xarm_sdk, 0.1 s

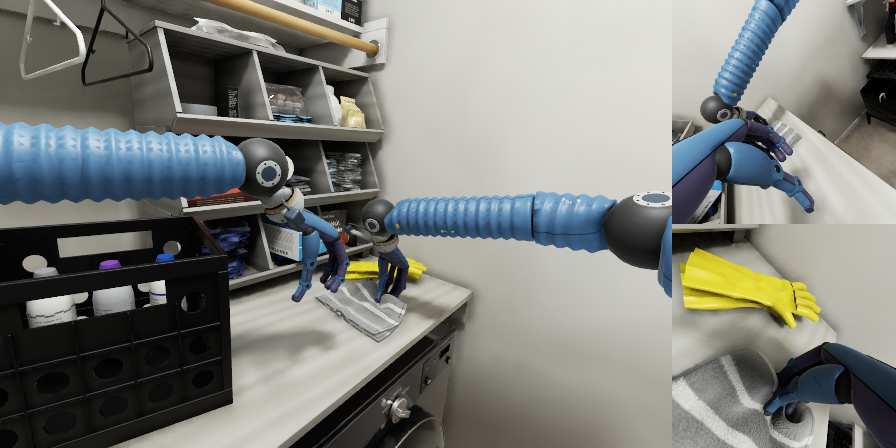R 867 48 26, -15 17 -97, 63 -74 -23, 4, tips 14 28 145, 23 47 143, 6 46 142, -11 40 136. L 582 210 172, 0 0 -100, -64 77 0, 58, tips 15 -5 144, 23 -78 142, 6 -78 142, -10 -79 138. Camera 27 175 432, 97 1 -24, 2 -100 5
right.set_servo_cartesian([866.6, 48.0, 26.1, -167.0, 0.3, 40.3])
right.set_gripper_position(26)
right.move_thumb(14.0, 27.8, 144.8)
right.move_index(23.2, 46.9, 142.8)
right.move_middle(6.0, 45.9, 142.1)
right.move_ring(-10.5, 39.6, 135.8)
left.set_servo_cartesian([581.7, 210.3, 172.3, 179.9, 0.1, -140.2])
left.set_gripper_position(426)
left.move_thumb(15.0, -4.5, 143.6)
left.move_index(22.9, -77.8, 142.5)
left.move_middle(6.0, -77.8, 142.0)
left.move_ring(-10.5, -78.6, 137.6)

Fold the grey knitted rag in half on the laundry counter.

right.set_servo_cartesian([857.9, 59.7, 51.9, -170.5, -0.1, 39.8])
right.set_gripper_position(0)
right.move_thumb(18.0, 69.7, 137.3)
right.move_index(17.5, 25.3, 130.9)
right.move_middle(5.3, 34.3, 135.8)
right.move_ring(-10.2, 37.1, 134.4)
left.set_servo_cartesian([581.4, 210.5, 172.5, 180.0, 0.1, -140.2])
left.set_gripper_position(425)
left.move_thumb(15.1, -5.0, 143.4)
left.move_index(22.9, -77.5, 142.6)
left.move_middle(6.0, -77.9, 142.0)
left.move_ring(-10.4, -79.0, 137.9)
